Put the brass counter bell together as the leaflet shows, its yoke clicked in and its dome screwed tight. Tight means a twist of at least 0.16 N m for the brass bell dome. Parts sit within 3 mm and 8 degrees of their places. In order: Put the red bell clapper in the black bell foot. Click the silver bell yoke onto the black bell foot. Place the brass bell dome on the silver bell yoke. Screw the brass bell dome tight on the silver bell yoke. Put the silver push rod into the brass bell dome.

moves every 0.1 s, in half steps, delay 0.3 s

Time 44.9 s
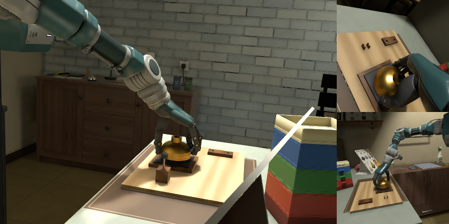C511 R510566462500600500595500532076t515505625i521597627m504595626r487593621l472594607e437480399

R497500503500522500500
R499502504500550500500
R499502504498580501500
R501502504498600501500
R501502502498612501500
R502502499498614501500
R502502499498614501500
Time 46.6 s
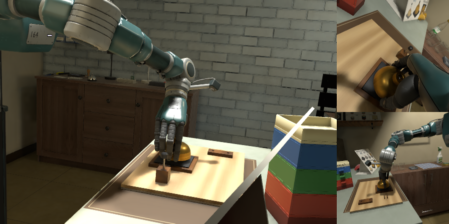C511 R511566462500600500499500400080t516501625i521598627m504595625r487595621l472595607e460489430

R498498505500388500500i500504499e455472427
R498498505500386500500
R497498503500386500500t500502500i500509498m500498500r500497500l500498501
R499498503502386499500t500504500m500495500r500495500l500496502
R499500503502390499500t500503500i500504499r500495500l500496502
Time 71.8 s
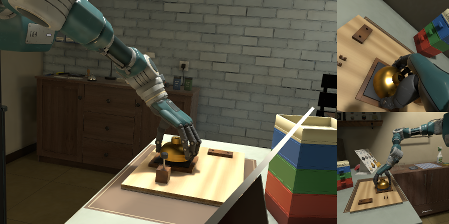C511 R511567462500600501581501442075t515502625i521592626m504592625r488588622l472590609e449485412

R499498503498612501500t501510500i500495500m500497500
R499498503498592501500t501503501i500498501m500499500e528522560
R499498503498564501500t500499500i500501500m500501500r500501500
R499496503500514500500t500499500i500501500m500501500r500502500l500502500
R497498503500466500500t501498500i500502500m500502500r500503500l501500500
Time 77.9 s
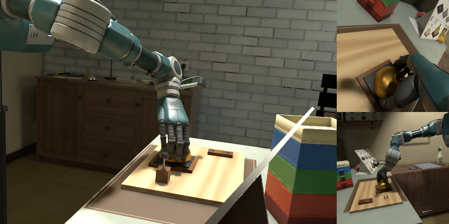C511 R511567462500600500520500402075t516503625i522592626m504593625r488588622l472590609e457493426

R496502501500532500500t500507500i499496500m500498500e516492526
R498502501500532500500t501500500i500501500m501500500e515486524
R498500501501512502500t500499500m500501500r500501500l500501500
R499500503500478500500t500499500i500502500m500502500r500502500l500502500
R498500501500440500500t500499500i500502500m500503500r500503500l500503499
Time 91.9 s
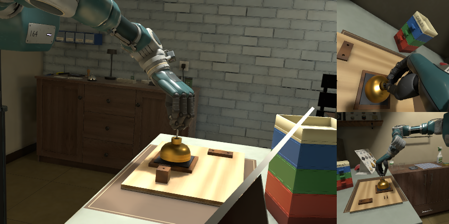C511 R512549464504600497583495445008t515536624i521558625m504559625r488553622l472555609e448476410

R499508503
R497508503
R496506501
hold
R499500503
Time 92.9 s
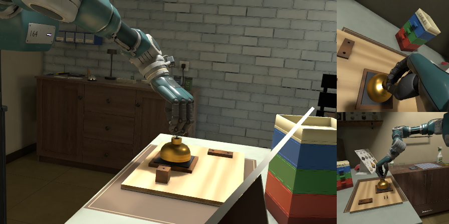C511 R511552463504600497583495445008t515536624i521558625m504559625r488553622l472555609e448478411

Rt500499500i500502500m500502500r500502500l500502500
Rt500498500i500503500m500503500r500503500l500503500
Rt500498500i500503500m500503500r500504500l500504500
Rt500492500i500508500m500508500r500509499l500508500
R499498503t500492500r500513500l500513500
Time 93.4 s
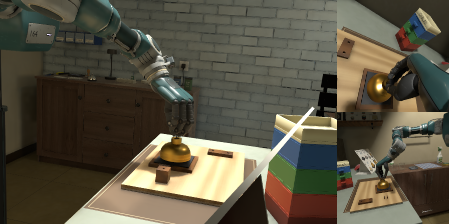C511 R511553463504600497583495445014t515533624i521561625m504561625r488555622l472557609e448478410

Rm500505500
Ri500502500r500507500l501507500
hold
Rr500501500l500501500
R499494503t500496500i500504500m500504500r500504500l500504500
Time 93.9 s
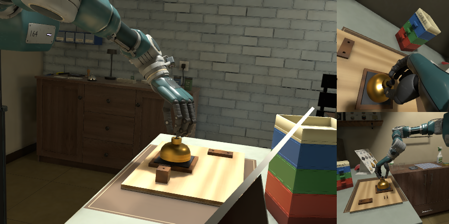C511 R511553463504600497583495445029t515525624i521569625m504569625r488569621l473571610e448478410

R497482503t500490500i500510500m500510500r500509500l500510500
R495466504r500509500
R492448503
R485436505i500502500
R471428508
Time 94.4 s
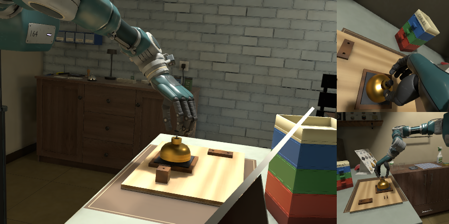C511 R511548463504600497583495445048t515516624i521578625m504578625r488579621l473581610e448476410

R459430515
R451440517
R450456515
R458470513
R472482510
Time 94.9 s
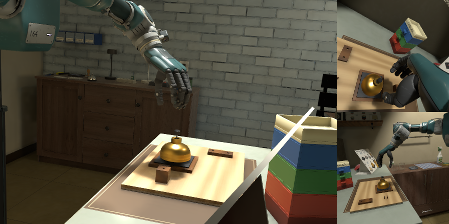C511 R502531466504600497583495445050t515515624i521579625m504579625r488580621l473582610e445467407

R487492507
R495498504
hold
hold
hold
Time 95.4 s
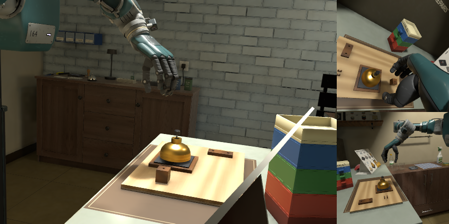C511 R497528467504600497583495445050t515515624i521579625m504579625r488580621l473582610e444465406

hold
hold
hold
hold
hold
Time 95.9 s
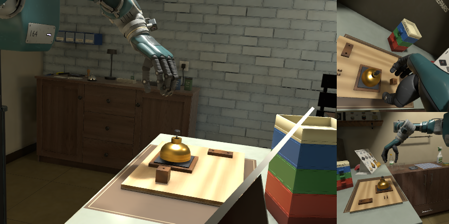C511 R497528467504600497583495445050t515515624i521579625m504579625r488580621l473582610e444465406

hold
hold
hold
hold
hold
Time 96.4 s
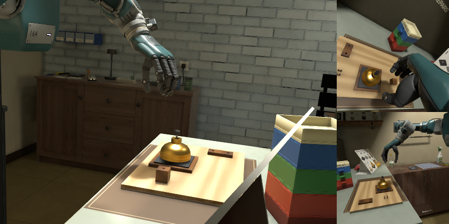C511 R497528467504600497583495445050t515515624i521579625m504579625r488580621l473582610e444465406

done
